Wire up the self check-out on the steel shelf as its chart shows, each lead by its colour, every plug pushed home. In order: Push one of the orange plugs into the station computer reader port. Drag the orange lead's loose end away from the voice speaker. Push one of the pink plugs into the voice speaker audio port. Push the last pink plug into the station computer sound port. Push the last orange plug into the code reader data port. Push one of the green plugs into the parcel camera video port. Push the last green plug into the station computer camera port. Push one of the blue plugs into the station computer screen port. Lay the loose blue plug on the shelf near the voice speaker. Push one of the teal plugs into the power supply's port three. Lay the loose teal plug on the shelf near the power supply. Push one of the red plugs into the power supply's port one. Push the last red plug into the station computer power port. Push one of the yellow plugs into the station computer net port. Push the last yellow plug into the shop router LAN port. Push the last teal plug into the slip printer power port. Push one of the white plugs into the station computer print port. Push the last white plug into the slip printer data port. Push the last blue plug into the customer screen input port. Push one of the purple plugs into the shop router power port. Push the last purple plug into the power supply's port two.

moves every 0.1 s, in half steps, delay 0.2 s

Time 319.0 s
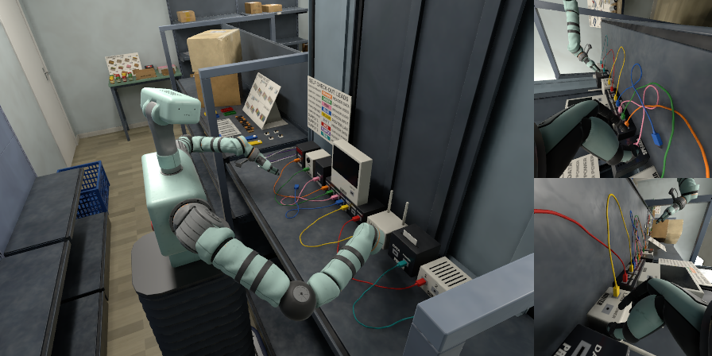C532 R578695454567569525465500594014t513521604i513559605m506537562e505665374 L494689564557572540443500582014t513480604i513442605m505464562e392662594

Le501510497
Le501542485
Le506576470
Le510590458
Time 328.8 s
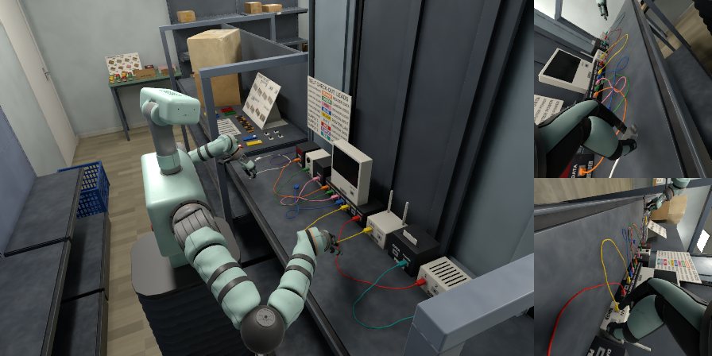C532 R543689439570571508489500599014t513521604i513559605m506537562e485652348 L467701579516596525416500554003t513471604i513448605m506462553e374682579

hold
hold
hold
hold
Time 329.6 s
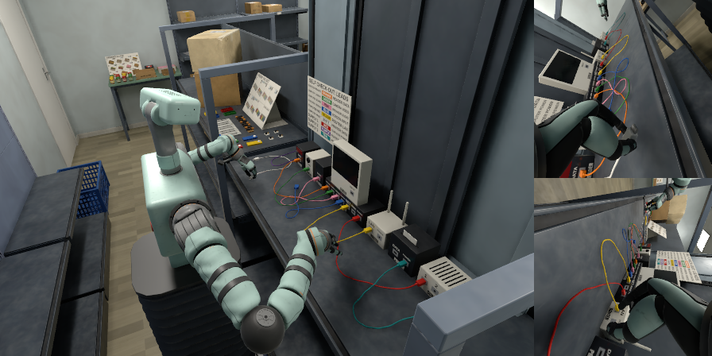C532 R543689440570571508489500599014t513521604i513559605m506537562e485652348 L467701578516596525416500554003t513471604i513448605m506462553e374682578

B501457501
B502449501
B503446500
B502448500
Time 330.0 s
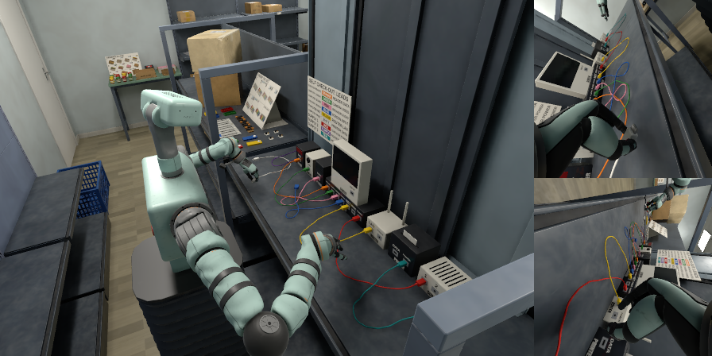C532 R548689428570571507489501599014t513521604i513559605m506537562e492651332 L472701566516596524416500554003t513471604i513448605m506462553e381682563

R495496510500500500500 B502456500
B501469500
B500485500
R490492514
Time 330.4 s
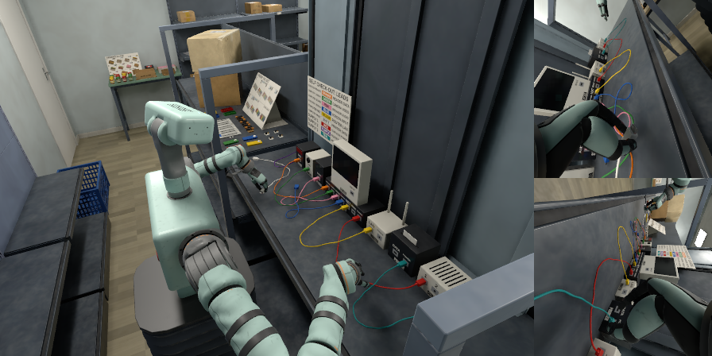C532 R557690405570571508489499599014t513521604i513559605m506537562e500652315 L481700543515595526416499554003t513471604i513448605m506462553e388682545

hold
L497500503
hold
hold
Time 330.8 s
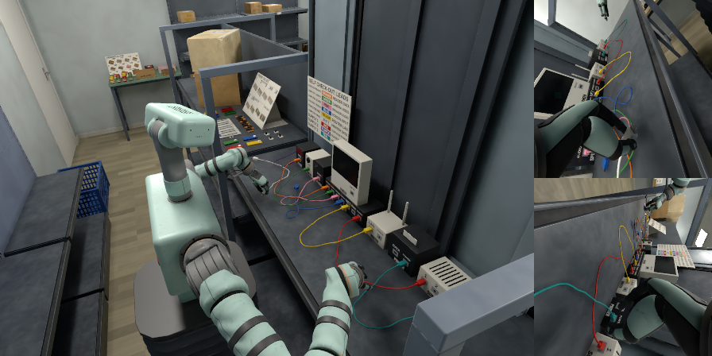C532 R557689407570571508489500599014t513521604i513559605m506537562e500652314 L481701545516596525416500554003t513471604i513448605m506462553e388682544

hold
hold
hold
hold
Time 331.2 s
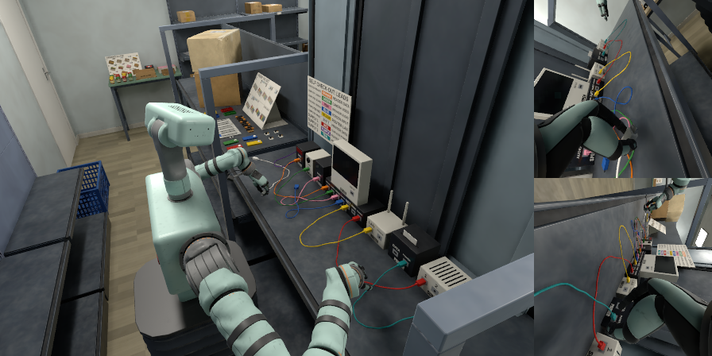C532 R557689405570571508489500599014t513521604i513559605m506537562e500652314 L481701543516596525416500554003t513471604i513448605m506462553e388682544

hold
hold
hold
hold
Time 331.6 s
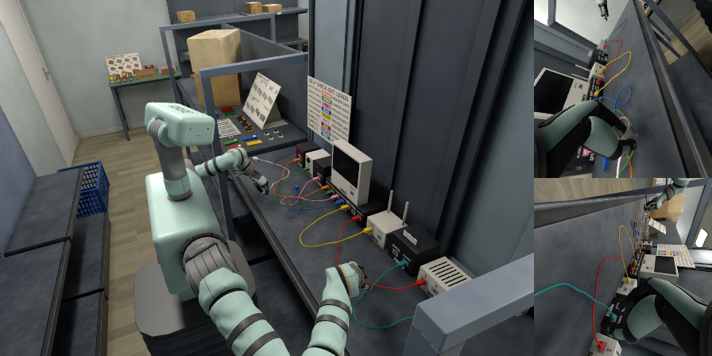C532 R557689406570571508489500599014t513521604i513559605m506537562e500652314 L481701544516596525416500554003t513471604i513448605m506462553e388682544

hold
hold
hold
hold
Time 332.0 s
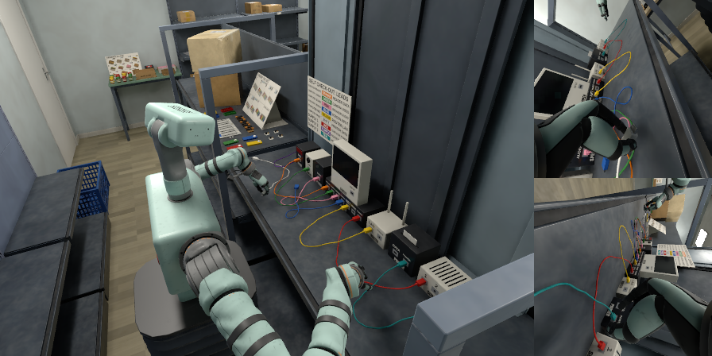C532 R557689405570571508489500599014t513521604i513559605m506537562e500652314 L481701543516596525416500554003t513471604i513448605m506462553e388682544

hold
L490492502500504500500
L476488505500510500500
L459484509500516500500
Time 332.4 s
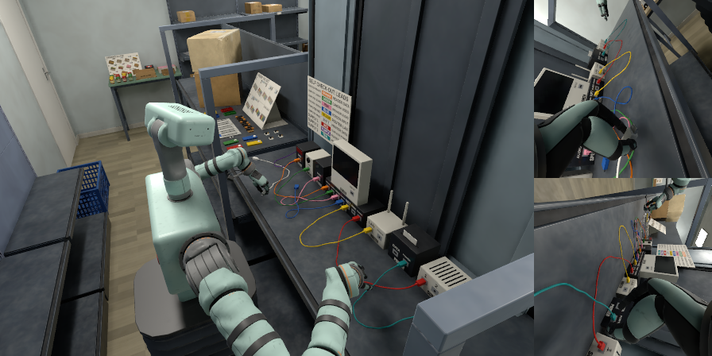C532 R557689405570571508489500599014t513521604i513559605m506537562e500652314 L480701544516596525416500555003t513471604i513448605m506462553e388681544

L446480514500520500500
L439474519500524500500
L435470520500524500500e456474491
L438468522500524500500t500486495e463474493
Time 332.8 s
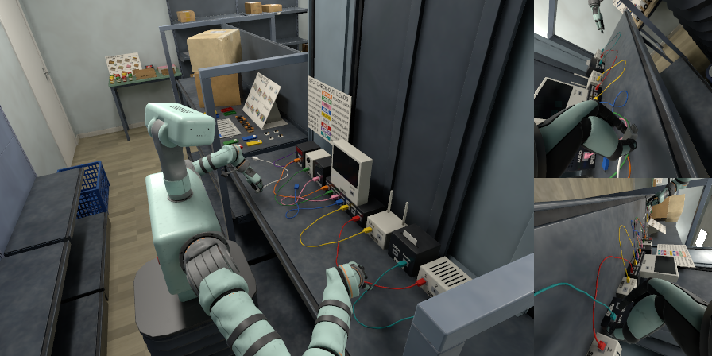C532 R557689405570571508489500599014t513521604i513559605m506537562e500652314 L472697546519596522424500565003t513471604i513448605m506462553e379676543

L445464523500522500500e469470497
L451456527500518500500
L456450530503516501500
L461444532502514499500
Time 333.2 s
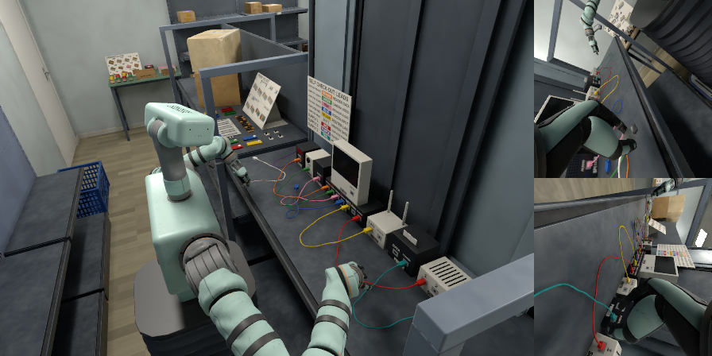C532 R557689405570571508489500599014t513521604i513559605m506537562e500652314 L459690551524595519436501577003t512471604i513448605m506462553e371670542

L463440533502512499500
L469440531502510499500
L475438531502508499500
L479440529502506499500
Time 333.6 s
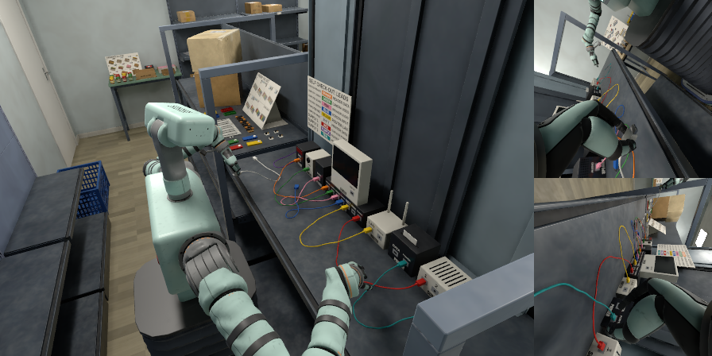C532 R557689405570571508489500599014t513521604i513559605m506537562e500652314 L450678558527595518444500583003t512471604i513448605m506462553e368661544

L482444526501504497500
L486458520501504497500
L490472512
L496486506
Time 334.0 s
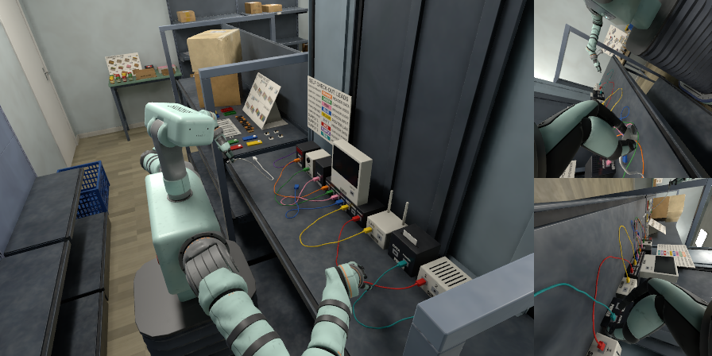C532 R557689405570571508489500599014t513521604i513559605m506537562e500652314 L446666565529594517447501585003t512471604i513448605m506462553e368653546

hold
hold
L499496498
Lt502486495
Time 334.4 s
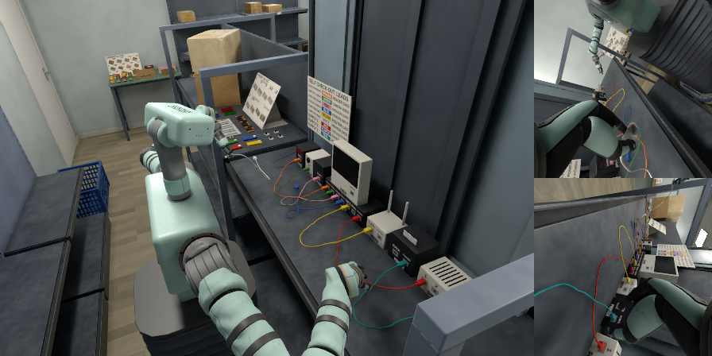C532 R557689405570571508489500599014t513521604i513559605m506537562e500652314 L445664566529594517448501585003t512471604i513448605m506462553e368652546

hold
hold
hold
hold
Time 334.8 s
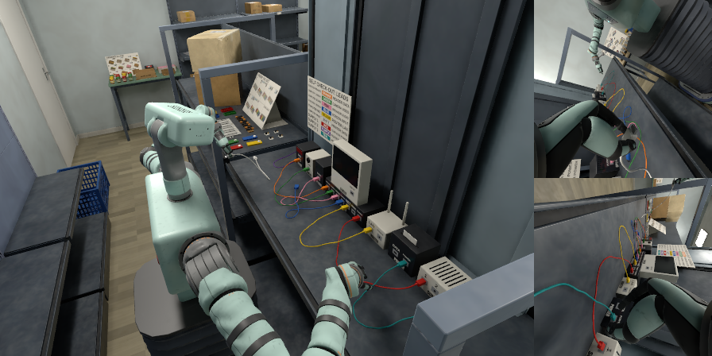C532 R557689405570571508489500599014t513521604i513559605m506537562e500652314 L445664566529594517448500585003t512471604i513448605m506462553e368652546

hold
hold
hold
hold
